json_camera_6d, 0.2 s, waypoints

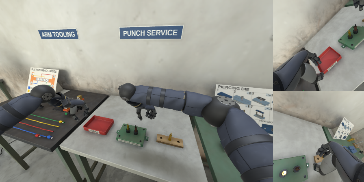R 43 145 559, 0 89 45, 82 -26 51, 30, tips 16 26 123, 21 70 125, 4 72 125, -12 74 122, -27 76 109. L -310 145 561, 0 89 45, -43 41 -80, 29, tips 15 -25 124, 24 -69 125, 6 -69 125, -10 -40 66, -21 -39 60. Base. Camera 548, 0 -89 -46
{"right": {"position": [0.043, 0.145, 0.559], "rotation": [-0.568, -0.370, 0.735, 0.823, -0.259, 0.505], "gripper": 0.030, "thumb": [0.016, 0.026, 0.123], "index": [0.021, 0.070, 0.125], "middle": [0.004, 0.072, 0.125], "ring": [-0.012, 0.074, 0.122], "little": [-0.027, 0.076, 0.109]}, "left": {"position": [-0.310, 0.145, 0.561], "rotation": [0.901, 0.197, -0.386, -0.433, 0.409, -0.803], "gripper": 0.029, "thumb": [0.015, -0.025, 0.124], "index": [0.024, -0.069, 0.125], "middle": [0.006, -0.069, 0.125], "ring": [-0.010, -0.040, 0.066], "little": [-0.021, -0.039, 0.060]}, "base": [0.000, 0.000, 0.000]}

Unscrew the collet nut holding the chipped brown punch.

{"right": {"position": [0.017, 0.158, 0.566], "rotation": [-0.432, -0.406, 0.805, 0.902, -0.197, 0.384], "gripper": 0.038, "thumb": [0.015, 0.021, 0.124], "index": [0.021, 0.073, 0.125], "middle": [0.004, 0.073, 0.126], "ring": [-0.012, 0.074, 0.122], "little": [-0.027, 0.076, 0.109]}, "left": {"position": [-0.310, 0.145, 0.561], "rotation": [0.901, 0.196, -0.386, -0.433, 0.410, -0.803], "gripper": 0.030, "thumb": [0.015, -0.024, 0.124], "index": [0.024, -0.070, 0.125], "middle": [0.006, -0.070, 0.125], "ring": [-0.011, -0.040, 0.066], "little": [-0.020, -0.039, 0.060]}, "base": [0.000, 0.000, 0.000]}
